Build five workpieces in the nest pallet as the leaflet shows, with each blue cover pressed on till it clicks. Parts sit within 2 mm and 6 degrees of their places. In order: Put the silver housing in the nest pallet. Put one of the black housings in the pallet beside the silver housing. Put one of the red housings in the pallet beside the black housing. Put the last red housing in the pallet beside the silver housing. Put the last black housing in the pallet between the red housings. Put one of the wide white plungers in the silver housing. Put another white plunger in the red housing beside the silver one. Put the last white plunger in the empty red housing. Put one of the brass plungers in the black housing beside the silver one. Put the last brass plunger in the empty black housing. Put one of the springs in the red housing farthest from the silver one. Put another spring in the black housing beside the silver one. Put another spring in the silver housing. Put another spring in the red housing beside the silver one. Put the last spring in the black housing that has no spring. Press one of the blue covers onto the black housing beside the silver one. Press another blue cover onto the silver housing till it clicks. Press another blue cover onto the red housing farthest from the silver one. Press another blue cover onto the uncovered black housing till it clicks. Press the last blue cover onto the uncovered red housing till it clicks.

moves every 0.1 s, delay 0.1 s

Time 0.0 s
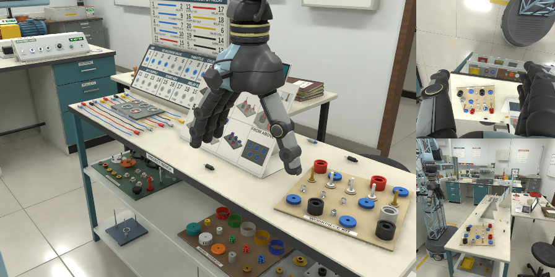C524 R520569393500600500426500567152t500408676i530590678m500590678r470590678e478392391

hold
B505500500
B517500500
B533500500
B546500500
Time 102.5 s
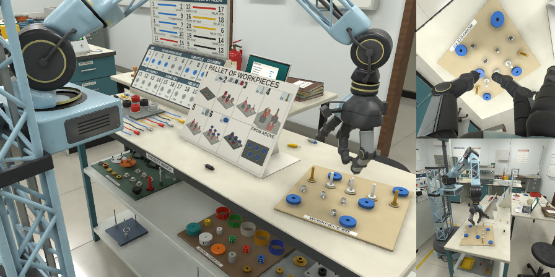C524 R597609456499600500486499599026t500474676i530625657m500523678r470625657e508472492

R543517511
R530524508
R518528506
R508526505
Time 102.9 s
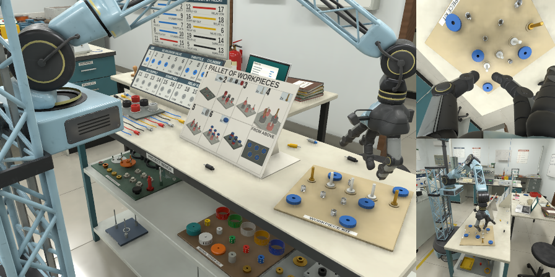C524 R612615459499600500486500599026t500474676i530625657m500523678r470625657e518487491

R502521504e505514504
R500514502500500499500e503508504
R499508500
R500502500
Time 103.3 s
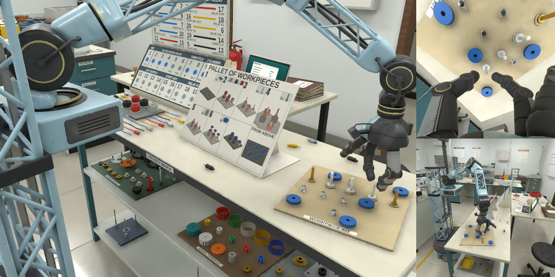C524 R614625460500600500486500599026t500474676i530625657m500523678r470625657e521494491

hold
hold
hold
R500501500t500502500m500498500
R500503501t500503500
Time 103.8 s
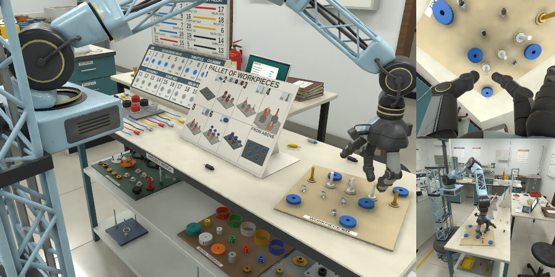C524 R614625460500600500486500599026t500474676i530625657m500523678r470625657e521494491

R499504502t500503499m500497499
R499504502t500506498i500497503m500492497r500496503
R499505501t500501500i500500499m500499500r500500499
R499505500t500504499i500499501m500495499r500499501
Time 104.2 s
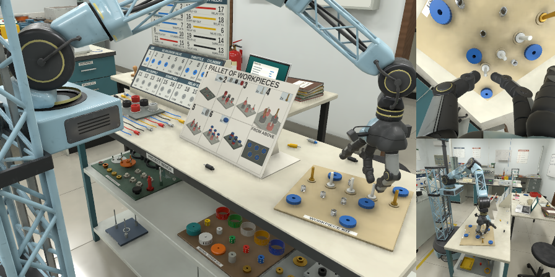C524 R614627460500600500486500599019t500477676i530624657m500520677r470624658e522495491

Rt500507498i500496503m500491497r500495504
R500501500t500501500i500501499m500500501r500501499
R500501500t500498501m500504502r500502498
hold
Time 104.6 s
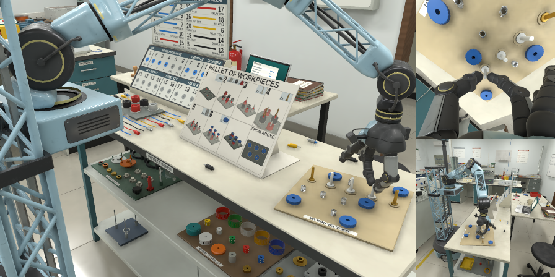C524 R614628460500600500486500599008t500482675i530622659m500514676r470621660e522495491

hold
Rm500501500
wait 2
R499500499t500502500m500498500
Rt500505500m500495500
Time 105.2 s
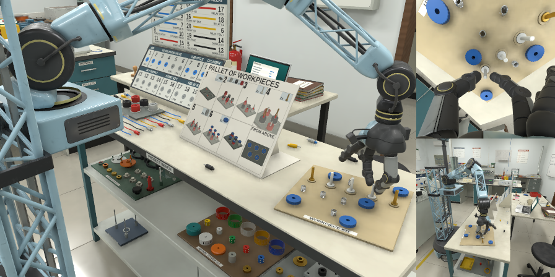C524 R614628460500600500486500599017t500479676i530624657m500519678r470624657e522496491

hold
Rt500505500m500495500
Rt500505500m500495500
Rt500505500m500495500
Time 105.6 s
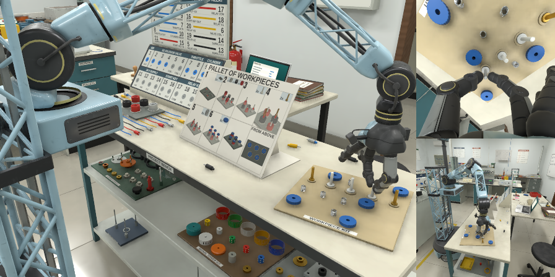C524 R613628460500600500486500599007t500483676i530624657m500514678r470624657e522495491

Rt500501500m500499500
Rt500502499i500498502m500495498r500498502
Rt500504498i500493506m500492496r500494505
Rr500493506
Rt500506498i500492506m500492497r500492506
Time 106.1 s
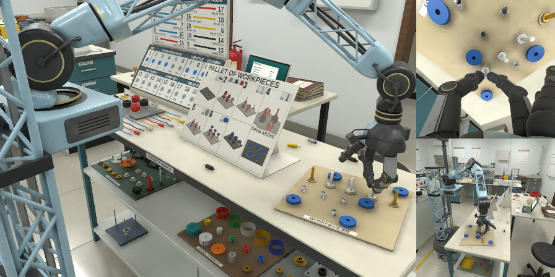C524 R613628460500600500486500599004t500485676i530622659m500513678r470623658e522495491

Ri500492506r500492506
Ri500492506r500492506
R500499500t500505498i500492505m500492497r500492505
R500497500i500492505r500492505
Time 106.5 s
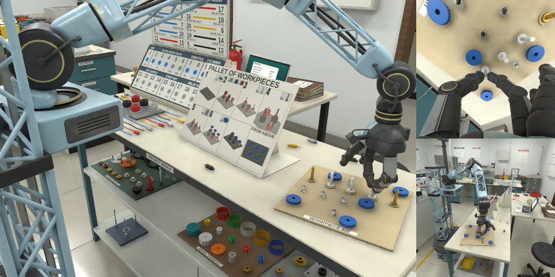C524 R613628460500600500486500599003t500486676i530613666m500513678r470613666e522495491

R500494500i500492505r500492505
R499488500i500492504r500494504
R498481501r500494504
R498473501
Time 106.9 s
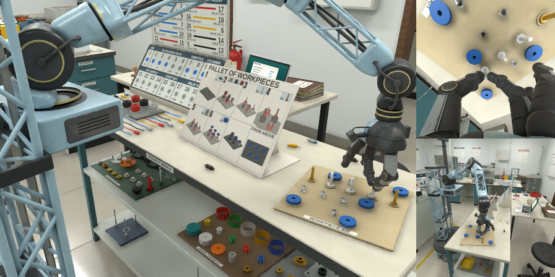C524 R613627460500600500486500599003t500486676i530605671m500513678r470605671e521494491

R497469501e490482504
R489466500500498500500e486476505
R479466500500494500500
R463472497500488500500
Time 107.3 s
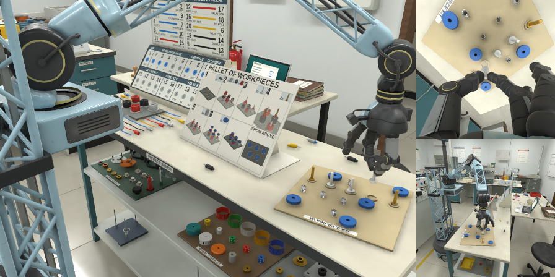C524 R611614461500600500485500599003t500486676i530600673m500513678r470601674e517485492

R448482496500483501500
R436491497500479501500
R430495500500476501500e464454495
R425496507499473501500e461456496
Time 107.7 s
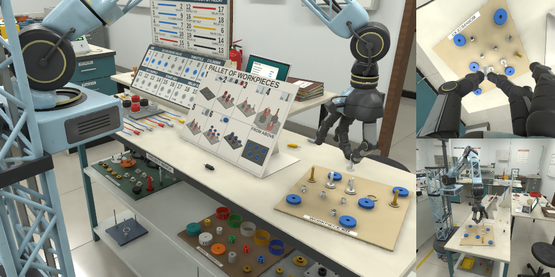C524 R592606459501600501463500593003t500486676i530600673m500513678r470601674e504466491

R425496518499471501500e458458496
R427498530500469501500e458463498
R431500539500468501500e461469501
R437500548499466501500e463473505
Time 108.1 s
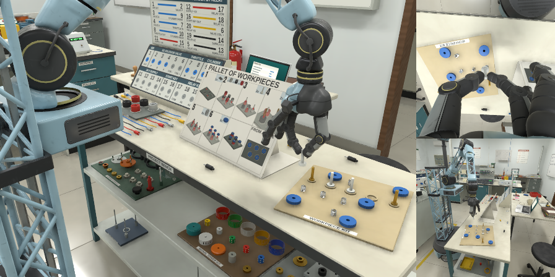C524 R561604466501600500429501570003t500486676i530600673m500513678r470600674e487448489

R441498553499465501500e464477507
R443500556500465502500
R444502557500466502500e473485500
R447502558500465501500e478487497
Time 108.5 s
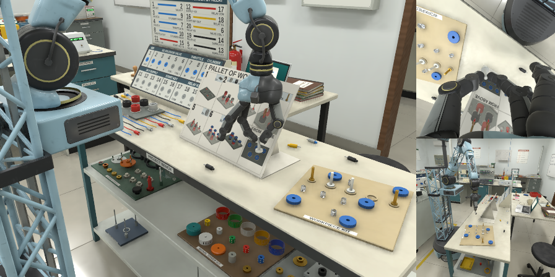C524 R536604487501600500404501527003t500486676i530600673m500513678r470600674e472438491

R450501559500465501500e482490498
R449502560501466501500e488493497
R447502560501467501500e493495495
R447501559501469501500e498498495
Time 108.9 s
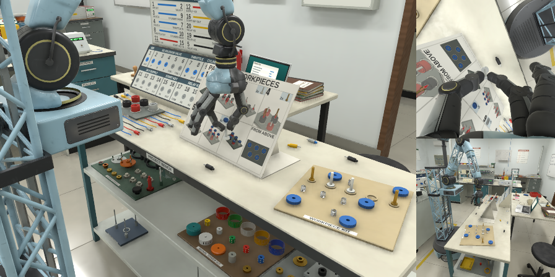C524 R514605512501600499403500477003t500486676i530600673m500513678r470600674e463434491

R449500559501470501500e504501498
R452501560501472501500e507505505
R454502560501473501500e504507516
R454502560501476501500
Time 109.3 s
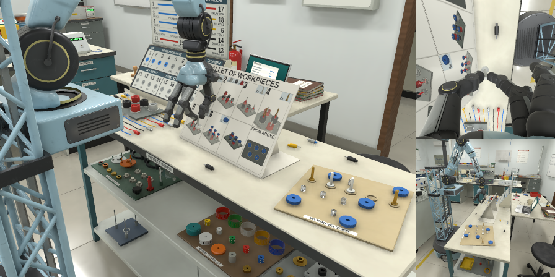C524 R492605537501600499422500437003t500486676i530600673m500513678r470600674e463433492

R454501560501479501500
R455500562501484501500
R458500566501489501500
R462501568501494500500
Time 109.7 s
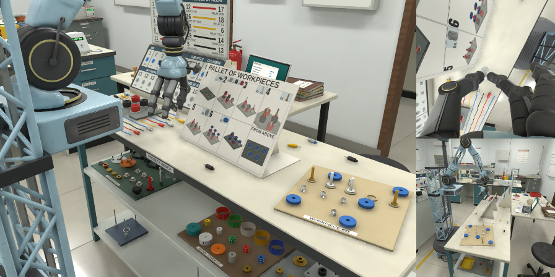C524 R475606559500600500443500418003t500486676i530600673m500513678r470600674e460437504

R466501567e489516541
R469500567e489518540
R471500568e491521540
R474502568e492524540
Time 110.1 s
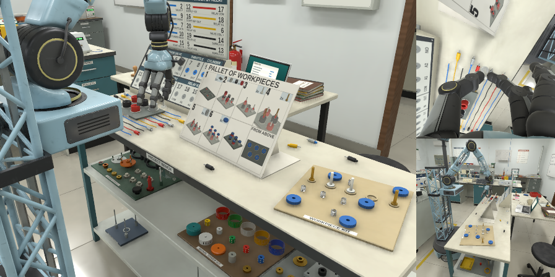C524 R458606590500600500450500414003t500486676i530600673m500513678r470600674e456444521

R476504566e492526539
R479503563e492527536
R482500559e492526532
R484502551501500500500e492524529
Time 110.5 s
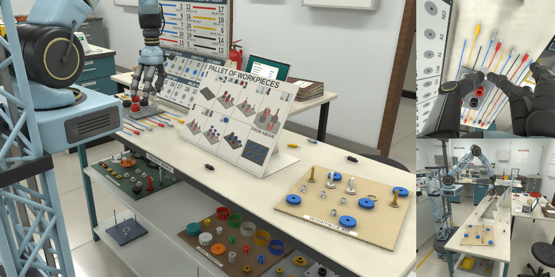C524 R448607618500600499450500414003t500486676i530600673m500512678r470600674e453455538

R485507543e492524527
R488515533
R492520524
R497522513
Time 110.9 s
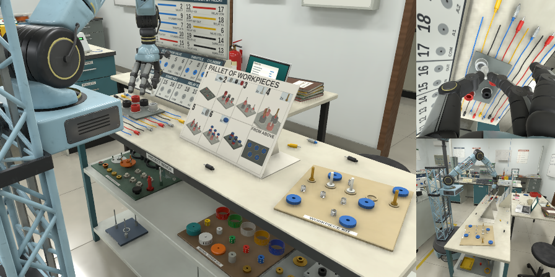C524 R442610637500600499450499414003t500486676i530600673m500512678r470600674e450466550

R499520505
R500515501
R501509499
R501504499
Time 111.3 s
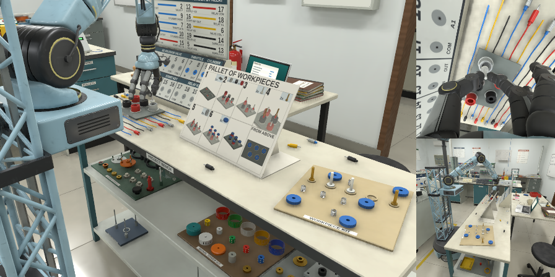C524 R441618641500600500450500414003t500486676i530600673m500512678r470600674e450472555

hold
hold
R500500500499500501500
R500500500498500501500
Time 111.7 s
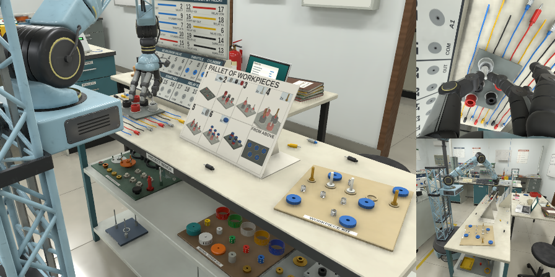C524 R441619641500600500450500414003t500486676i530600673m500512678r470600674e450472555

R501501500497500502500
R501502500497500503500
R502502500497500503500
R501501500498500502500
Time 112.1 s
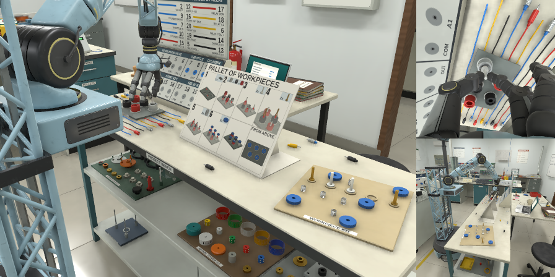C524 R441620641497600496450495414003t500486676i530600673m500512678r470600674e452475556

hold
hold
hold
R501501500
R501502500
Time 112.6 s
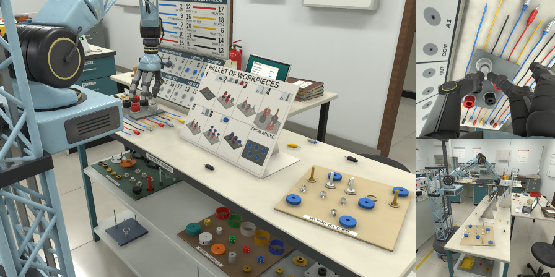C524 R441620641496600495450493414003t500486676i530600673m500512678r470600674e454476556

R501502499
hold
hold
R500500500
hold
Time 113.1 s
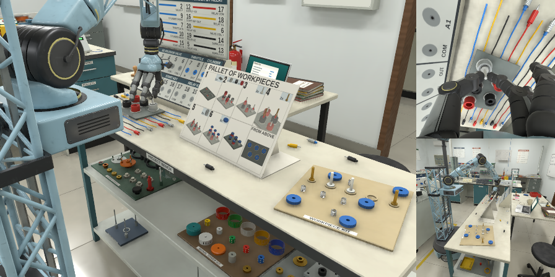C524 R441621640496600495450493414003t500486676i530600673m500512678r470600674e454477556

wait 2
R501500500
R501501500
R501502500
R500503500
R500503500
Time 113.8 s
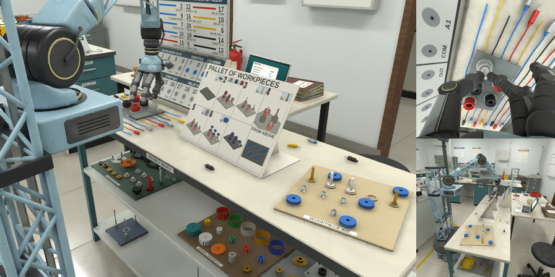C524 R442621640496600495450493414003t500486676i530600673m500512678r470600674e454477556

R500503500
R500503500
R500503500
R500503500
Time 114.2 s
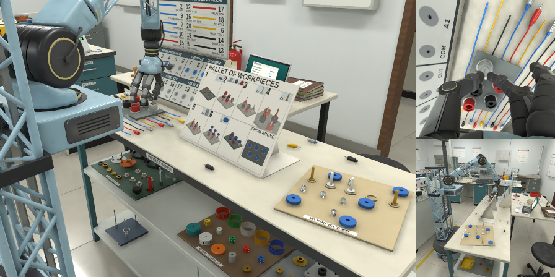C524 R442623640496600495450493414003t500486676i530600673m500512678r470600674e454478557

R500504500
R500504500
R500504499
R500504499
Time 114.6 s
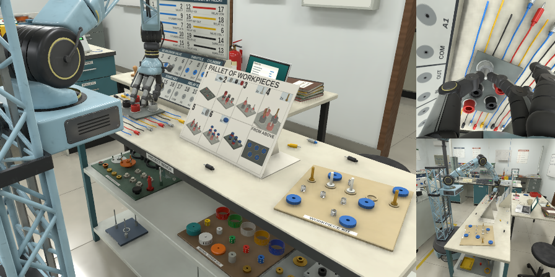C524 R442624641496600495450493414003t500486676i530600673m500512678r470600674e454479558

R500504499
hold
R500501500
hold
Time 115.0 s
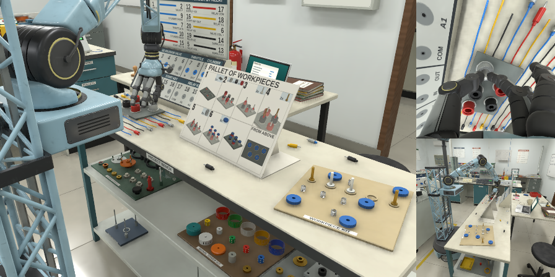C524 R442626640496600495450493414003t500486676i530600673m500512678r470600674e454480558

hold
Rt500502499m500496498
Rt500501500m500499500
Rt500499500m500501500
Rt500499500
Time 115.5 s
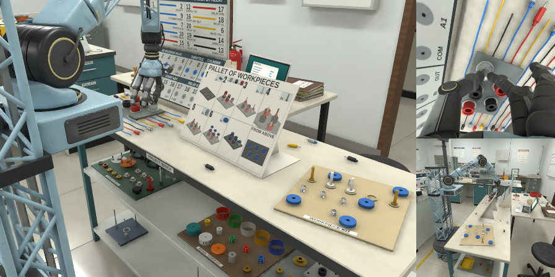C524 R442626640496600495450493414004t500485676i530600673m500513678r470600674e454480558

Rt500499500m500501500
Rt500498500m500501500
Rt500494500i500502499m500505500r500502499
Rt500493500i500512493m500506500r500512492
Ri500515491r500516490
